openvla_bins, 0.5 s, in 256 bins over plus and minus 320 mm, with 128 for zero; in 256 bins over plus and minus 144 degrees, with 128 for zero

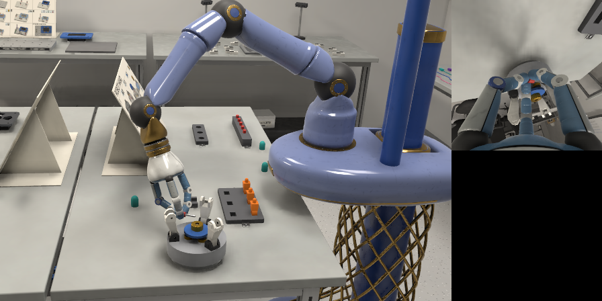R -111 148 1267, 31 94 12, 91 -25 -34, 3, tips 0 -4 144, 12 5 146, -11 5 146. Base. Camera 1526, 4 -92 -39

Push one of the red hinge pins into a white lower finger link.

129 130 128 128 128 128 0 128 128 128 128 128 128 128 128 128 128 128 128
